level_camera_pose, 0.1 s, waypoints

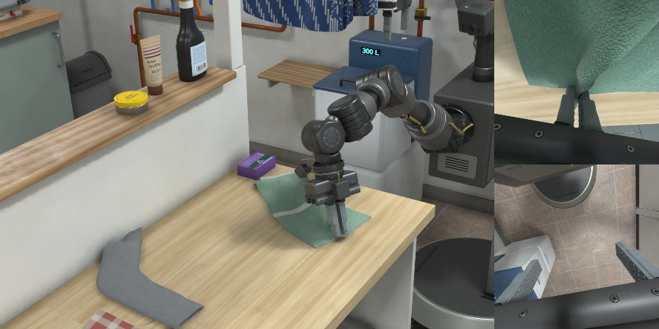R 426 672 2236, 0 100 0, -57 0 -82, 110. L 164 860 1399, 15 95 -28, 88 0 48, 7. Camera 879, -2 44 90, 100 4 0
R606668809500600500443500418110 L541715600515595472588500548007

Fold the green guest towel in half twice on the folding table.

L540712600515595473588500548005
